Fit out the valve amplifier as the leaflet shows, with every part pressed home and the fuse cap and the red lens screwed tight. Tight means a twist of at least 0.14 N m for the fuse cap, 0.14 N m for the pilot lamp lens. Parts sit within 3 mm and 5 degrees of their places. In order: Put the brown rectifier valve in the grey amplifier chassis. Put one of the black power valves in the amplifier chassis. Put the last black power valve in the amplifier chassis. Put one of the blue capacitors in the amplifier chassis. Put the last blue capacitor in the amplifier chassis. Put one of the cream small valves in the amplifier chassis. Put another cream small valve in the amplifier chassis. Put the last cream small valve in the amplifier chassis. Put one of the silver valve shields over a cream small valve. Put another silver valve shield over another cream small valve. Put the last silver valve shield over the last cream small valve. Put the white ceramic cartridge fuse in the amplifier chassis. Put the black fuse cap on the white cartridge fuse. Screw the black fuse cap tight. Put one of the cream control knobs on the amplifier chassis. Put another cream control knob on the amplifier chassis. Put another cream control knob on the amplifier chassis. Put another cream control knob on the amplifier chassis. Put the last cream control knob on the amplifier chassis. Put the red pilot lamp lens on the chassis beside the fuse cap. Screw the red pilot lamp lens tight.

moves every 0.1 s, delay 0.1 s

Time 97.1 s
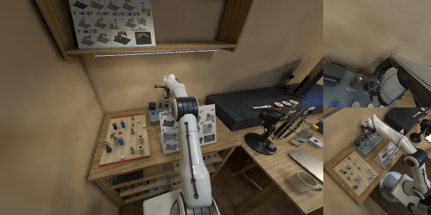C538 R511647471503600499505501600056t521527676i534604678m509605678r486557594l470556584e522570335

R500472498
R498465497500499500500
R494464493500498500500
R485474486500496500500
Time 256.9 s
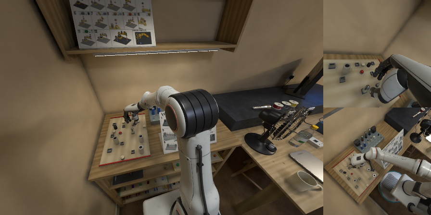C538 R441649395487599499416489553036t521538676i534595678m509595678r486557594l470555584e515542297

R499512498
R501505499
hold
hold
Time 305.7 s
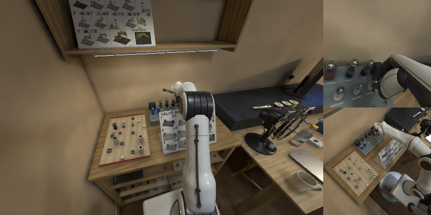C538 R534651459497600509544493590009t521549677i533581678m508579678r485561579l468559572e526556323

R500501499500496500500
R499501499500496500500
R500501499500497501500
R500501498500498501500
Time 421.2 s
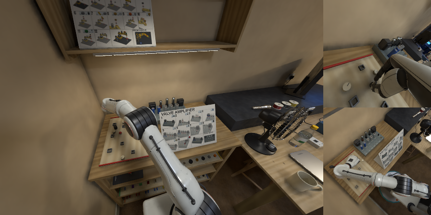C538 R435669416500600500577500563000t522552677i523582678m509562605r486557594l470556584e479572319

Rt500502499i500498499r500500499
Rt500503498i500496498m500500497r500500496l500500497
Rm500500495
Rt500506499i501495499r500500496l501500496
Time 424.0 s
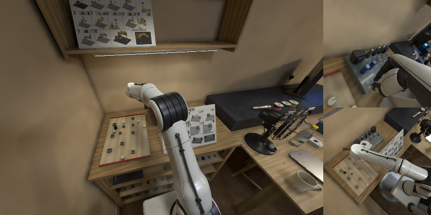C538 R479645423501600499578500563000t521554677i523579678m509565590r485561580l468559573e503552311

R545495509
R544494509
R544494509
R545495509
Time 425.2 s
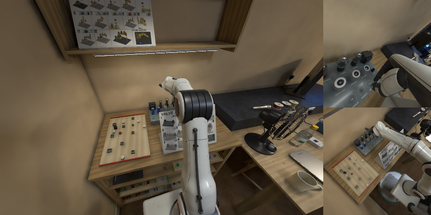C538 R536643441500600499577500563000t521554677i523579678m509565590r485561580l468559573e522551315

R540501519
R535504521
R526507523
R511511524
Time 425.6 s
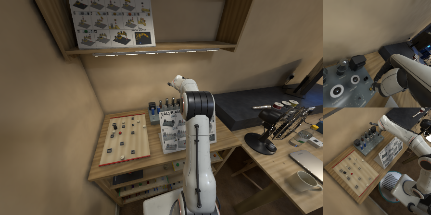C538 R550645450500600499577500563000t521554677i523579678m509565590r485561580l468559573e526556324

R499514522
R495514514
R497510505
R499504500
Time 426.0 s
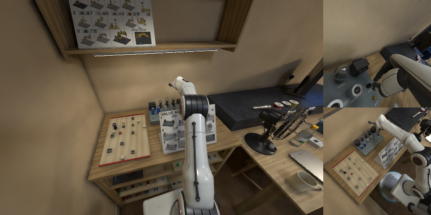C538 R552650458501600499578500563000t521554677i523579678m509565590r485561580l468559573e527564332

R499500499
hold
hold
hold
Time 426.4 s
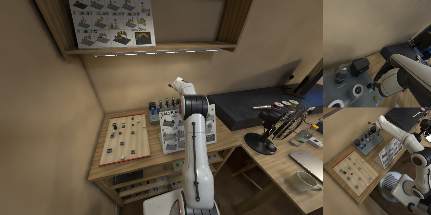C538 R552651458501600500578500563000t521554677i523579678m509565590r485561580l468559573e527564332

hold
hold
R498499499
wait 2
Rt503518494
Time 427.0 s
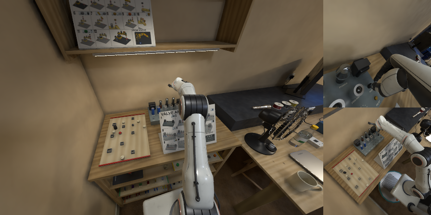C538 R551651458501600500578499563000t521554677i523579678m509565590r485561580l468559573e527564332

hold
hold
R500500498501500499500
R500500498502500498500
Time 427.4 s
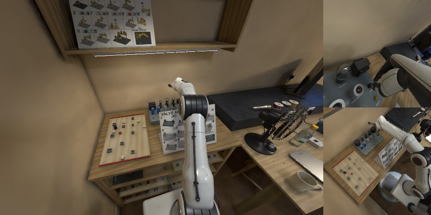C538 R551651458501600500578499563000t521554677i523579678m509565590r485561580l468559573e527564332

R499500498503500497500
R499500498503500497500
R500501498503500497500
R500501497503500498500
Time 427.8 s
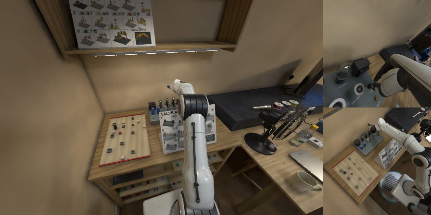C538 R551652458504600504577494563000t521554677i523579678m509565590r485561580l468559573e526563331

hold
R500499499500500499500
hold
hold
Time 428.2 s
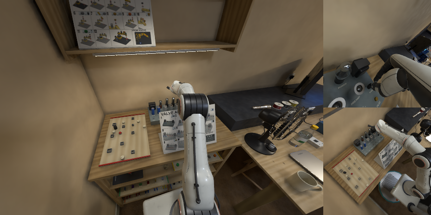C538 R551652458507600506577491563000t521554677i523579678m509565590r485561580l468559573e526562330

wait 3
R501500499
hold
R501501499
R500501499
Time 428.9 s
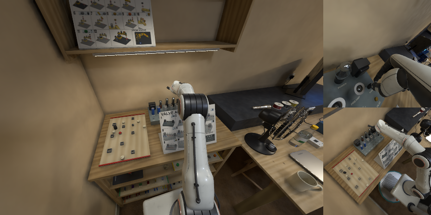C538 R551653458507600506577491563000t521554677i523579678m509565590r485561580l468559573e526562330

R500502498
R500501499
R500501499
R500501499
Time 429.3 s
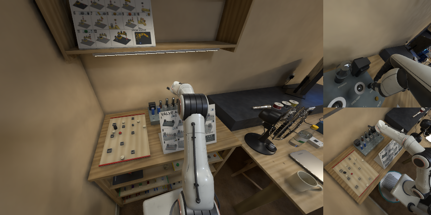C538 R551654458507600506577491563000t522554677i523579678m509565590r485561580l468559573e526562330

R500501499
R500501499
R500501499
R501501499
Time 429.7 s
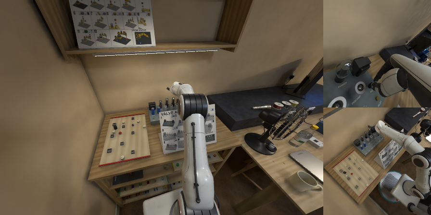C538 R551655458507600506577491563000t522554677i523579678m509565590r485561580l468559573e526562330

R501501499
R500501499
R500501499
R500501499
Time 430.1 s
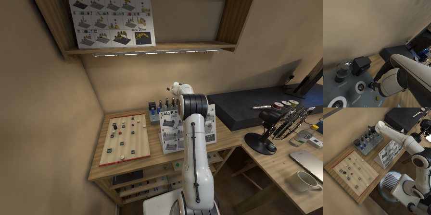C538 R551655458507600506577491563000t522554677i523579678m509565590r485561580l468559573e526563331

R500501499
R500501499
R500501499
R500501499
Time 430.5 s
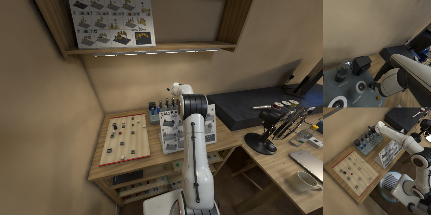C538 R551656458507600506577491563000t522554677i523579678m509565590r485561580l468559573e526563331

R500501499
R501502499
R501502499
hold
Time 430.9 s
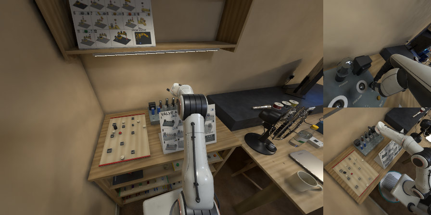C538 R551657458507600506577491563000t522554677i523579678m509565590r485561580l468559573e526563331

R500501499
R500502499
R500502499
R501502499
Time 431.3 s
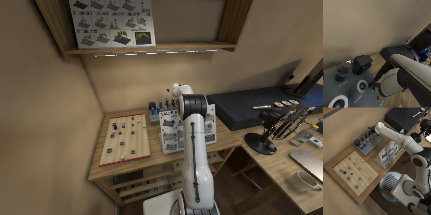C538 R551658458507600506577491563000t522554677i523579678m509565590r485561580l468559573e526563331

hold
R500499499
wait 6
R501500499
R501501499
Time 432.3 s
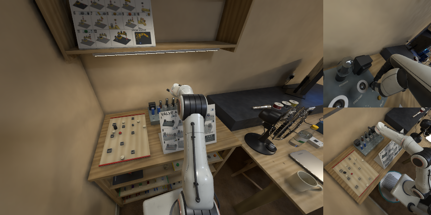C538 R551658458507600506577491563000t522554677i523579678m509565590r485561580l468559573e526563331

hold
R500502499
R500503499
hold
R501504498
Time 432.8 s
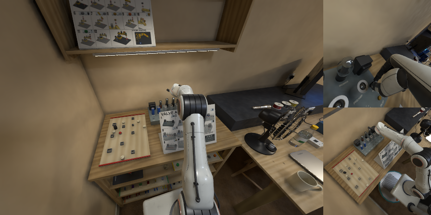C538 R551658458507600506577491563000t522554677i523579678m509565590r485561580l468559573e526564331

R501505498
hold
R501506499
hold
R501507498
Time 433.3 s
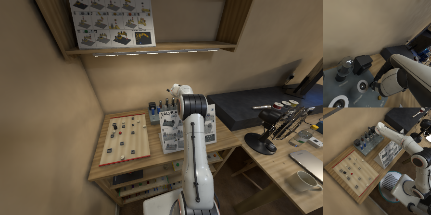C538 R551658458507600506577491563000t522554677i523579678m509565590r485561580l468559573e526564332

R500499499500500500500
hold
hold
hold
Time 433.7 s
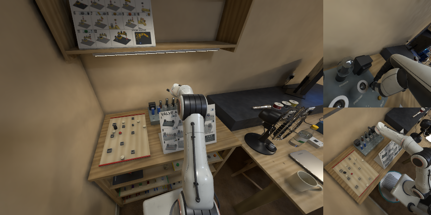C538 R553658457507600506577491563000t522554677i523579678m509565590r485561580l468559573e527564331

hold
hold
R501500498t501509497i501491497
Rt499500500i500499500
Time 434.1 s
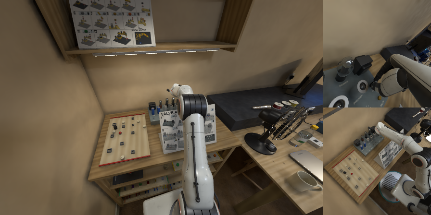C538 R553658457507600506577491563000t522554677i523579678m509565590r485561580l468559573e527564330

Rt500499500i500501500
Rt500499500i500502500
Rt500498500i500502500
Rt500498500i499503500
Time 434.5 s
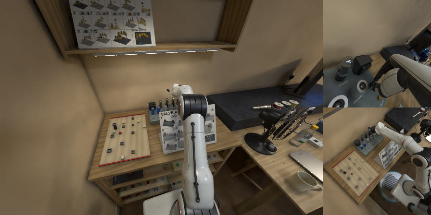C538 R551658458507600506577491563000t521551677i523581678m509565590r485561580l468559573e526563331

Rt500494500i499506500m500497504r500497504l501498503
Ri499504500m500499505r501496505l500498504
Rm499498510r500497509l501497508
Rt500500499i500501500m499500507r500499507l501499505
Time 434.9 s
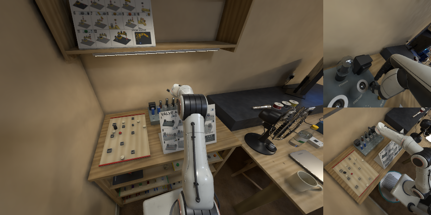C538 R553659457507600506577491563007t521546677i522586678m510563594r486558584l468557576e527563330

Rt500501500m500500504r500499505
Rt500501500m500500503r500500503l501500502
R500495499m500500503r500500503l500500502
R500488499m500500503r500500503l500500502
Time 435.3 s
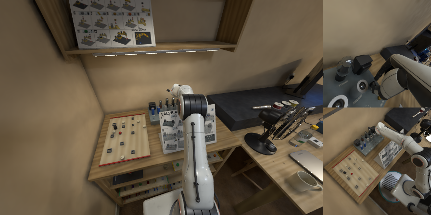C538 R551658458507600506577491563006t521547677i522586678m509562601r486557591l470556581e526563331

R500482499m500500503l500500502
R500481499m500500503l501500502
R499485499
Rl501499501
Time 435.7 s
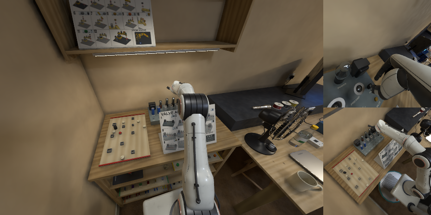C538 R551652458507600506577491563006t521547677i522586678m509562605r486557593l470556584e526562330

hold
hold
hold
R498497495t500497500i499502500
R495495491500499500500t500492500i499508500
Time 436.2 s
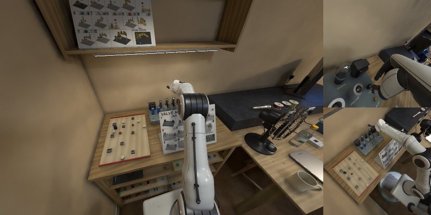C538 R551651458507600506577491563006t521547677i522586678m509562605r486557593l470555584e526561329

R489490483499497501500t500491500i499509500
R483487476499496501500t500493500
R479483470499495501500
R476483468498494501500
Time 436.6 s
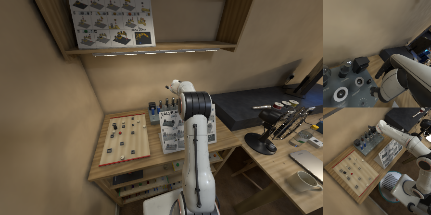C538 R546648451506600506575492566019t521538677i521594678m509562605r486557593l470555584e525556323

R472486471498492501500i500501500
R466490475498490501500
R461494480498489501500
R458496483498487501500
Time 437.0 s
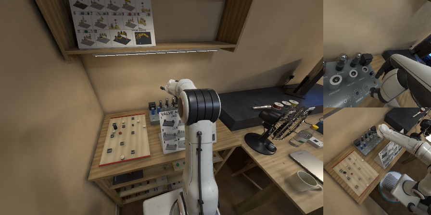C538 R534642440505600505567493574021t521537677i522595678m509562605r486557593l470555584e522547310

R457498485498486501500
R457498486499486501500
R457498486499487501500
R457498486499486501500
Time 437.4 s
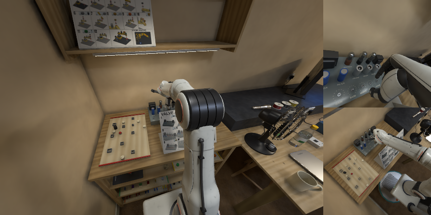C538 R517641432504600505551494586021t521537677i522596678m509562605r486557593l470555584e521543302

R456498486499486501500
R457498485499486501500
R457498486500486501500
R457497486500486502500
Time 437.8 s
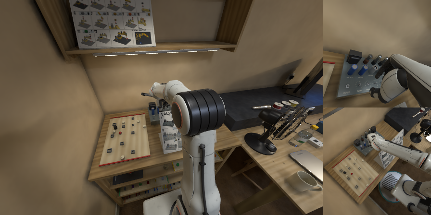C538 R498640426503600504532495595021t521537677i522596678m509562605r486557593l470555584e518542297

R457498485499486502500
R457498486499486501500
R457498487499486501500
R457499488499486501500
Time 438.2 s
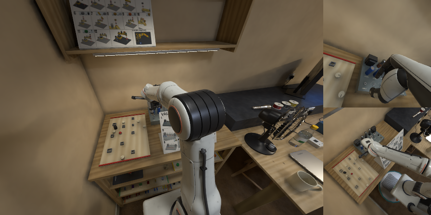C538 R481640421502600504514495599021t521537677i522596678m509562605r486557593l470555584e516541294

R460501490499486501500
R461503492499485501500
R462504493499484502500
R461505493499484502500
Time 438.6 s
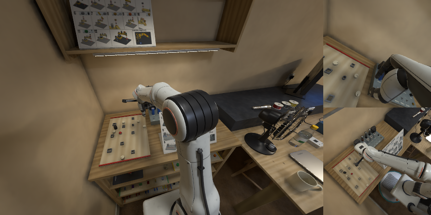C538 R461640416502600503490497599021t521537677i522596678m509562605r486557593l470555584e513542295

R461504494500484501500
R462504494500484501500
R463505494499484501500
R462505493499484501500
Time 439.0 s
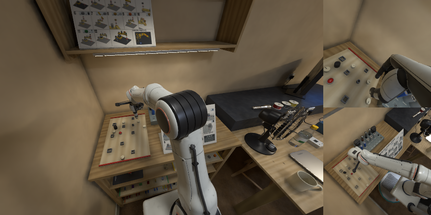C538 R444643413501600503467498594021t521537677i522596678m509562605r486557593l470555584e509544298

R462505493499484501500
R462505493499485502500
R462505493499485502500
R461505493500484501500
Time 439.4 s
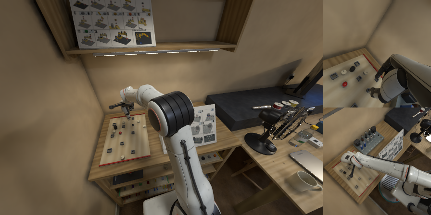C538 R427645410501600501445500584021t521537677i522596678m509562605r486557593l470555584e503547303

R462506494500484501500
R463509495499485502500
R465517497499485502500
R469525498500486502500
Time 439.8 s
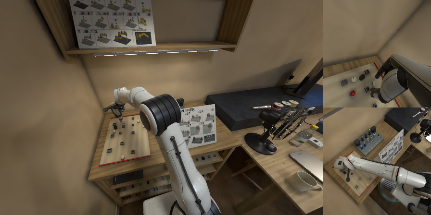C538 R413648407502600501429500571021t521537677i522596678m509562605r486557593l470555584e496553309

R476528499500489502500
R483526499500492502500
R492520499
R499513500
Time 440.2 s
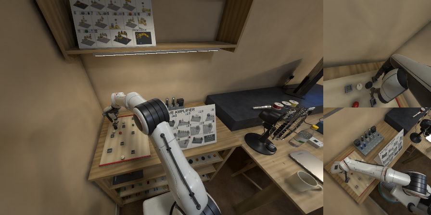C538 R400660406501600500416501555021t521537677i522596678m509562605r486557593l470555584e490562316

R502505500500500501500
R502501500
hold
hold
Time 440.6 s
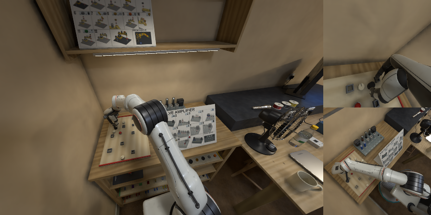C538 R399664406500600500416500554021t521537677i522596678m509562605r486557593l470555584e489563317

hold
hold
hold
R502499500
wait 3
R502500499
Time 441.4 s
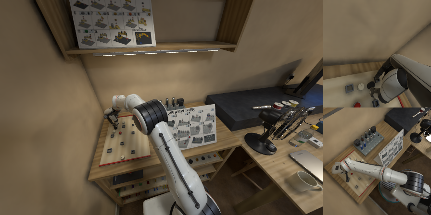C538 R399664407500600500416500554021t521537677i522596678m509562605r486557593l470555584e489563317

R502502499
R502504500
R502507500
R502510500
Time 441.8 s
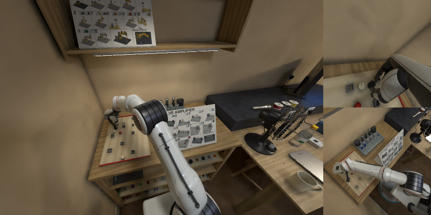C538 R399665407500600500416500554021t521537677i522596678m509562605r486557593l470555584e489563317

R502511499
R501510499
R501508499
R501505499
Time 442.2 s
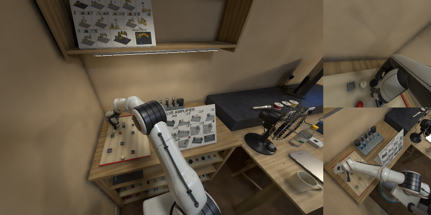C538 R400670407500600500416500554021t521537677i522596678m509562605r486557593l470555584e488565318

R501503499
hold
hold
hold
